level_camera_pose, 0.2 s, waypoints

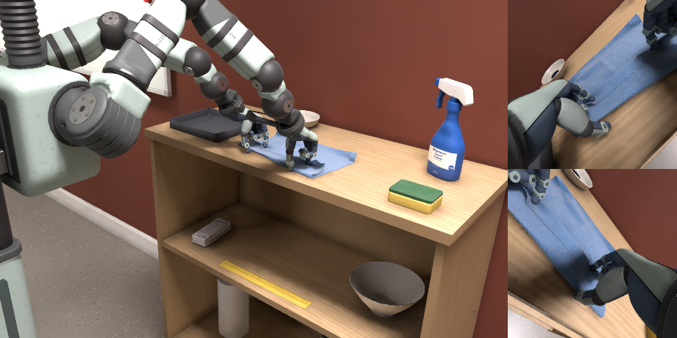R 114 468 1128, 0 100 2, 72 -1 69, 29, tips 13 11 105, 12 70 105, 5 36 63, -8 33 55. L 10 468 1242, 14 98 -16, -74 0 -67, 30, tips 12 -11 104, 12 -71 105, 5 -37 63, -8 -34 56. Camera 1361, 0 39 92, 100 -1 0
R529617532500600502572499569029t500500500i500500500m500500500r500500500 L503617561514598484426500433030t500500500i500500500m500500500r500500500

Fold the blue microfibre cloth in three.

R529614532500600500572500569005t500517498i501483498m500500497r500500497 L503614561513598485426500433026t500498500i501504500m500500499r500500499
